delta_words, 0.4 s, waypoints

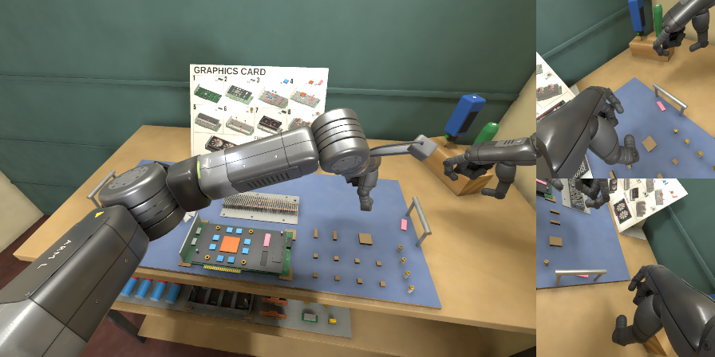R 431 393 387, 0 100 0, -66 0 75, 29, tips 16 16 107, 16 77 108, 6 43 74, -10 40 66, -22 39 60. L 206 380 353, 28 95 -13, -42 -1 -91, 25, tips 16 -19 107, 16 -75 108, 7 -43 74, -10 -40 66, -22 -39 60. Base. Camera 515, -1 68 74, 100 2 0

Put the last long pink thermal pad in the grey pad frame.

R right 0 open 1t500501500i500500500m500500500r500500500l500500500 L right 95 down 42 away 12 tipnear 1 ccw 8 tipright 4t500500500m500500500r500500499l501500499 B500500500
